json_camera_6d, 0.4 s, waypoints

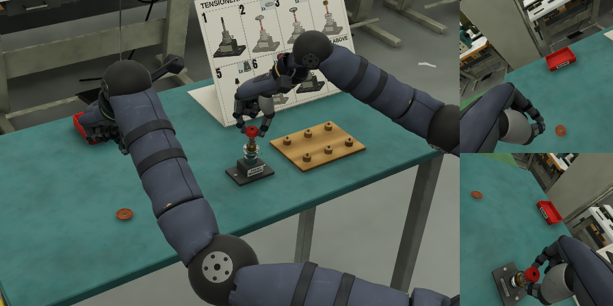R 46 -50 1350, -2 82 58, -92 -24 31, 11, tips 14 28 125, 17 64 126, 7 44 71, -9 41 64, -21 41 57. L -192 -13 1168, 10 74 67, 67 45 -59, 0, tips 15 -40 124, 17 -51 125, 7 -44 68, -10 -41 61, -22 -40 55. Base. Camera 852, 3 -82 -58
{"right": {"position": [0.046, -0.050, 1.350], "rotation": [-0.390, 0.524, -0.757, -0.920, -0.244, 0.306], "gripper": 0.011, "thumb": [0.014, 0.028, 0.125], "index": [0.017, 0.064, 0.126], "middle": [0.007, 0.044, 0.071], "ring": [-0.009, 0.041, 0.064], "little": [-0.021, 0.041, 0.057]}, "left": {"position": [-0.192, -0.013, 1.168], "rotation": [0.734, -0.510, 0.449, 0.672, 0.447, -0.590], "gripper": 0.000, "thumb": [0.015, -0.040, 0.124], "index": [0.017, -0.051, 0.125], "middle": [0.007, -0.044, 0.068], "ring": [-0.010, -0.041, 0.061], "little": [-0.022, -0.040, 0.055]}, "base": [0.000, 0.000, 0.000]}

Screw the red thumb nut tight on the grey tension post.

{"right": {"position": [0.046, -0.050, 1.349], "rotation": [-0.391, 0.525, -0.756, -0.920, -0.244, 0.306], "gripper": 0.019, "thumb": [0.016, 0.023, 0.124], "index": [0.015, 0.070, 0.126], "middle": [0.007, 0.044, 0.071], "ring": [-0.009, 0.041, 0.064], "little": [-0.021, 0.041, 0.057]}, "left": {"position": [-0.192, -0.013, 1.168], "rotation": [0.734, -0.510, 0.449, 0.672, 0.447, -0.590], "gripper": 0.000, "thumb": [0.016, -0.044, 0.123], "index": [0.018, -0.047, 0.124], "middle": [0.007, -0.044, 0.068], "ring": [-0.010, -0.041, 0.062], "little": [-0.021, -0.040, 0.055]}, "base": [0.000, 0.000, 0.000]}
